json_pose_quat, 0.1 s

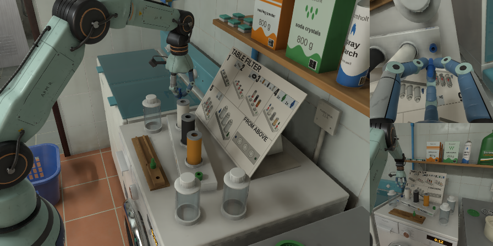R 504 261 140, 0 0 -100, 75 66 0, 11, tips 0 -14 146, 11 6 146, -13 7 146. Base. Camera 169 -694 659, 29 79 -54, 94 -35 0
{"arm": {"position": [0.504, 0.261, 0.140], "rotation": [0.002, -0.414, -0.910, 0.001], "gripper": 0.011, "thumb": [0.000, -0.014, 0.146], "index": [0.011, 0.006, 0.146], "middle": [-0.013, 0.007, 0.146]}, "base": [0.000, 0.000, 0.000]}

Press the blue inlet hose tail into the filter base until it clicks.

{"arm": {"position": [0.506, 0.265, 0.109], "rotation": [0.000, -0.431, -0.902, 0.001], "gripper": 0.000, "thumb": [0.000, 0.003, 0.136], "index": [-0.012, -0.006, 0.130], "middle": [0.010, -0.007, 0.130]}}
